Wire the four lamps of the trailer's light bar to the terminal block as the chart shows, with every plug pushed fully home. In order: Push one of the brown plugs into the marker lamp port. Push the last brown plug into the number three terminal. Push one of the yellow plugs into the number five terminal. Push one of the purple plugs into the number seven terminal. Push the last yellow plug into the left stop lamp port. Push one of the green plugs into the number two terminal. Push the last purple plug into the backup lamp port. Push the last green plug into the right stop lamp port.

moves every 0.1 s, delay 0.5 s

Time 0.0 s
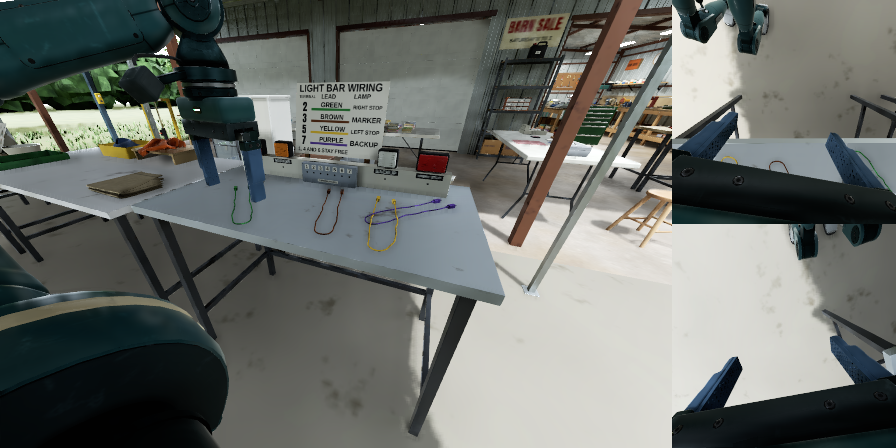C529 R619544255504600499421503561110e626523190 L462538335499600503419497559110e402504297 E535530

hold
R500498500 L500498500
R500493500e500493500 L500493500e500493500
R500485500e500485500 L500486500e500485500
R500479500e500479500 L500479500e500479500
R500475500e500477501 L500474500e501476499
R500475500e500477501 L500474500e501476499
R500476500e500477501 L500476500e501477500
R500478500e500478500 L500479500e500479500
R500479500e500479500 L500480500e500479500
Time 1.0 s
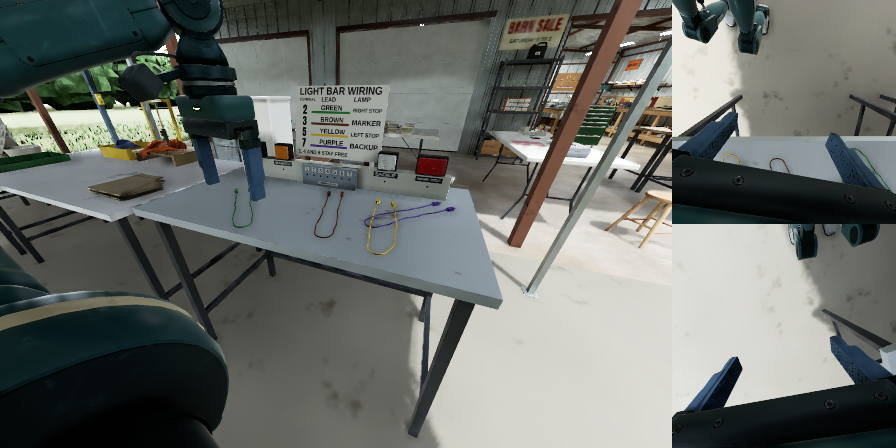C529 R619544255504600499421503561110e626524190 L462538335499600503419497559110e402504297 E535530

R500479500e500479500 L500479500e500479500
R500480500e500479500 L500479500e500479500
R500480500e500479500 L500480500e500480500
R500480500e500480500 L500480500e500480500
R500480500e500480500 L500481500e500480500
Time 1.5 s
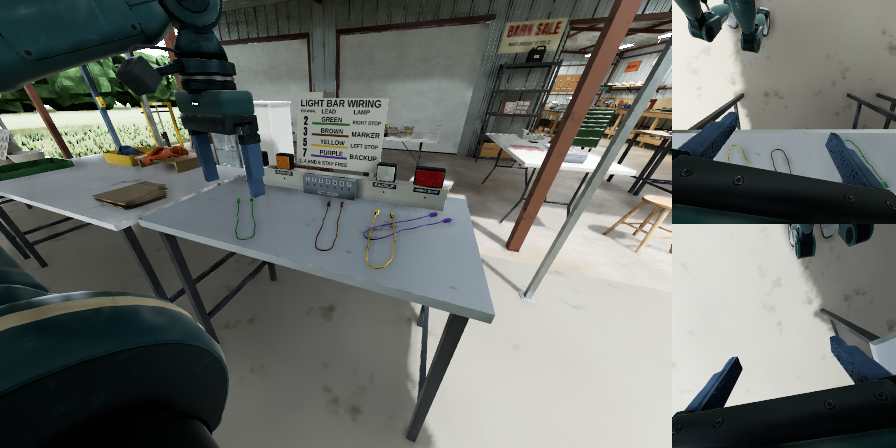C529 R619542255504600499421503561110e626523190 L462536335499600503419497559110e402504297 E535530

R500483500e500481499 L500483500e499482501
R500489500e501485498 L500488500e498486502
Le498493501
R500499500
hold
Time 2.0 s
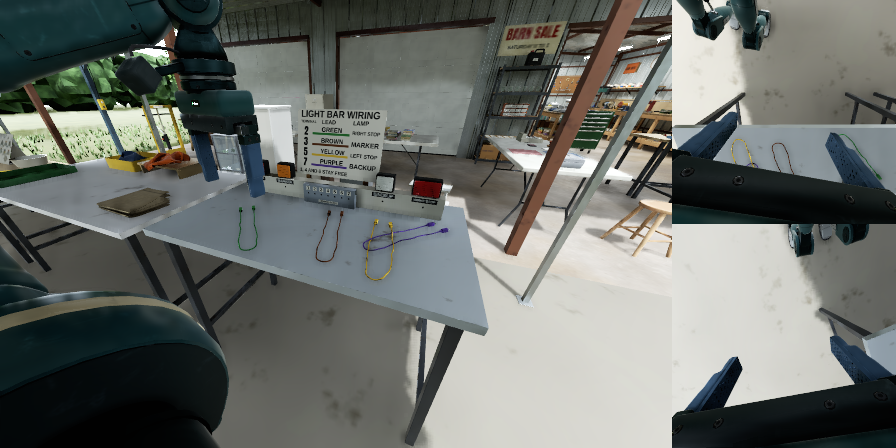C529 R619542255504600499421503561110e626523190 L462536335499600503419497559110e402504297 E535530

hold
hold
E497501
E479506
E448515
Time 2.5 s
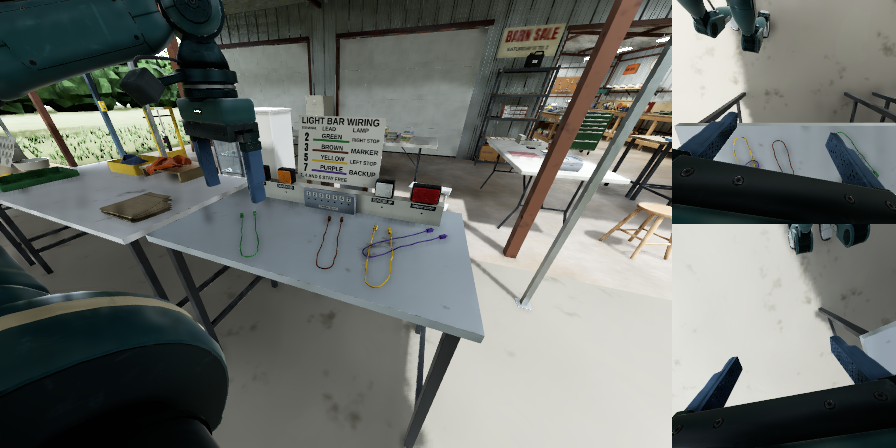C529 R619544255504600499421503561110e626523189 L462538335499600503419497559110e402504297 E535530

E415525
E394532
E392533
E411527
E444516
hold
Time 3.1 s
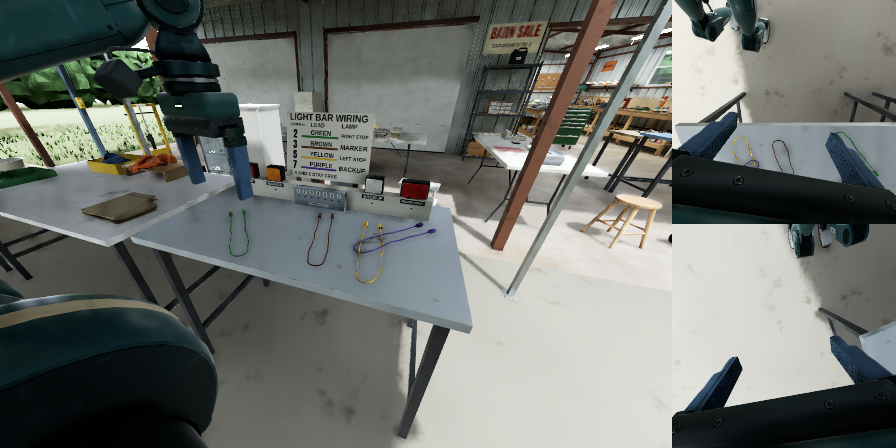C531 R617544264504600500416503554110e629523199 L454537332499600503415497552110e397503290 E530531

hold
hold
hold
hold
hold
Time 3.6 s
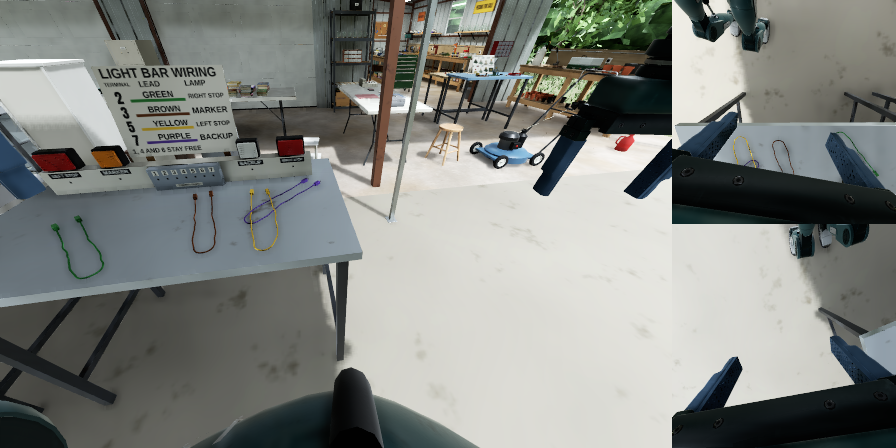C539 R585540315503600501400503508110e626519264 L409534297497600502400497506110e379500233 E502539

hold
B503503499
B507507496
B511512494
B515516492
B520521489
B524525487
B527528486
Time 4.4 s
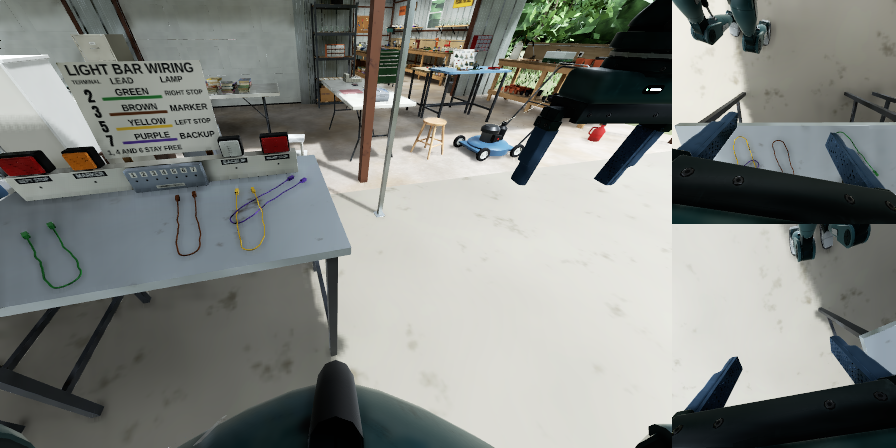C540 R582540318503600502400503505110e625519268 L407534294497600502400497502110e379500229 E500540

B530530484
B532533482
B534535481
B536537481
B537537481
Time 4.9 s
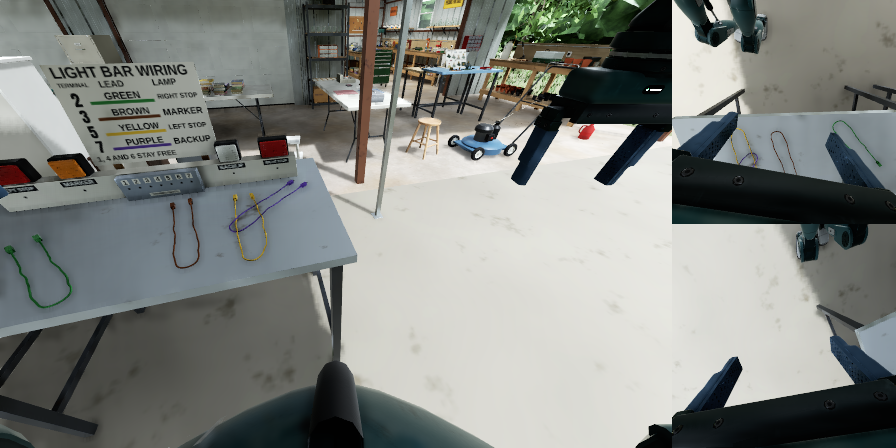C540 R582540318503600502400503505110e625519268 L407534294497600502400497502110e379500229 E500540

B537538481
B536537481
B535536481
B534534482
B532533483
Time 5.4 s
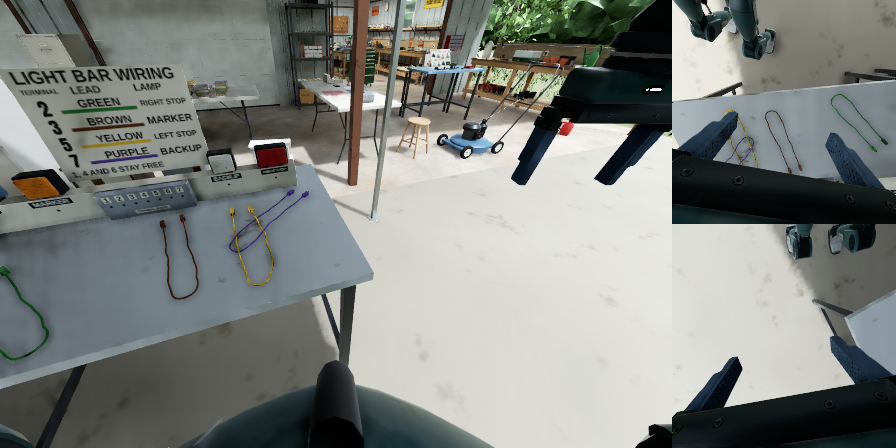C540 R582540318503600502400503505110e625519268 L407534294497600502400497502110e379499229 E500540

B529530484
B526527486
B522523488
B518519490
B514515492
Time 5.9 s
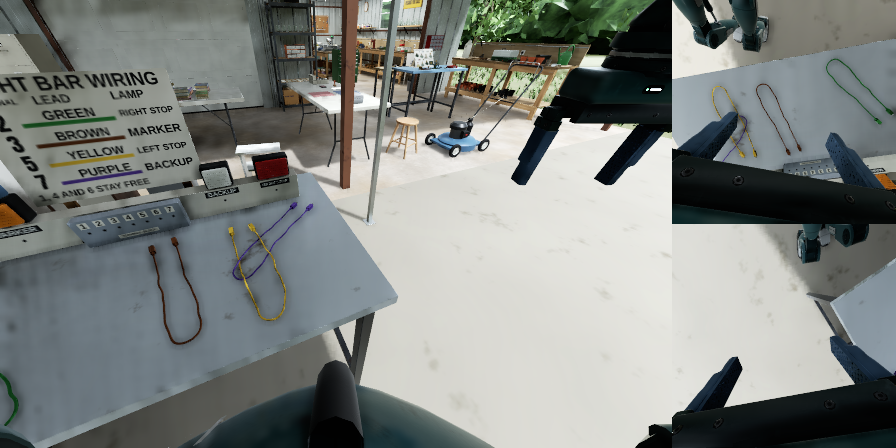C540 R582540318503600502400503505110e625519268 L407534294497600502400497502110e379499229 E500540

B510511494
B506506497
hold
hold
hold
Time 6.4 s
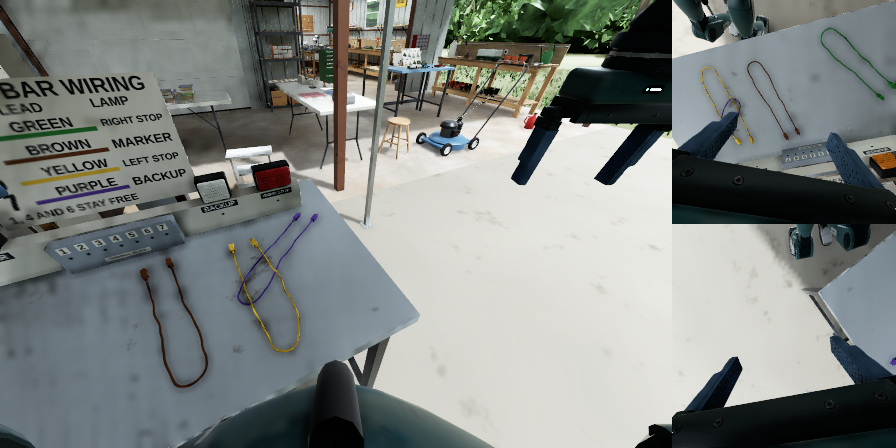C540 R582540318503600502400503505110e625519268 L407534294497600502400497502110e379499229 E500540

hold
hold
R502504503499505500460e500498499 L499511503499503500460e500500500
R504508505497511500460e499495499 L497523506498507500460e500500501
R504509506495517501460e498493499 L496530508496514500460e498503508
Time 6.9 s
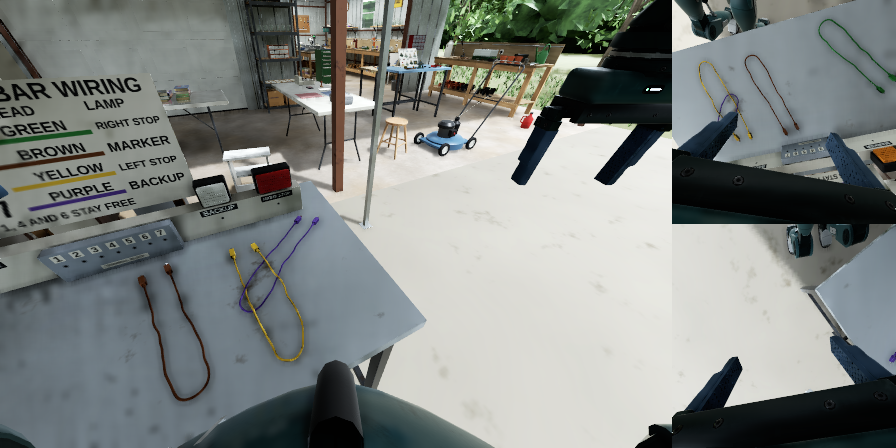C540 R582540318503600502400503505110e625519268 L407534294497600502400497502110e379499229 E500540

R503508505494522501460e498495501 L497531508494521501460
R503507504493525502460 L497529508493526502460
R502507503493526503460 L497525507492528503460
R501506503493527503464 L496523507492528503465
R500505503494527504500 L496522507493528504500
